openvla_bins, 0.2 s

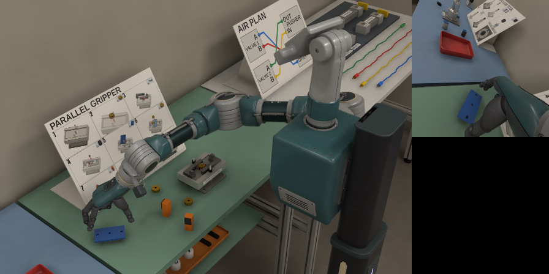R -262 232 1560, 1 81 59, -98 13 -15, 96, tips 15 -9 124, 24 103 125, 6 103 125, -10 40 66, -22 39 60. Base. Camera 1162, 0 -81 -59

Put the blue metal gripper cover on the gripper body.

126 137 133 128 128 128 255 128 128 128 128 128 128 128 128 128 128 128 128 128 128 128 128 128 128
